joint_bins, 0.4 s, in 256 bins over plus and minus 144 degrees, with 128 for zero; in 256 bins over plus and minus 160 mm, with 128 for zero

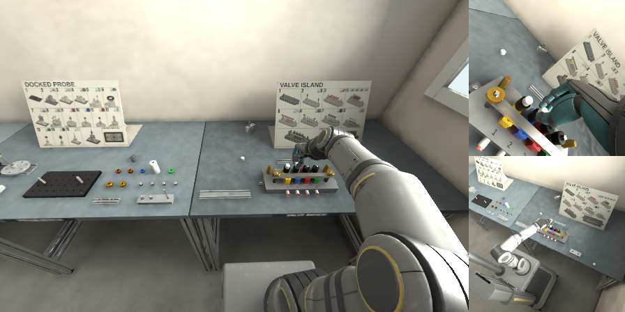R joints -7 -12 -24 120 10 35 -23, 440 -84 101, 0 0 -100, 100 -1 0, 9, tips 13 28 104, 18 48 105, 3 50 105. Torso joints 424. Base. Camera 21 156 550, 72 -2 -69, -3 -100 0

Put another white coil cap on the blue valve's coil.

128 128 128 128 128 127 128 0 128 128 128 128 128 128 128 128 128 128 128 128 128
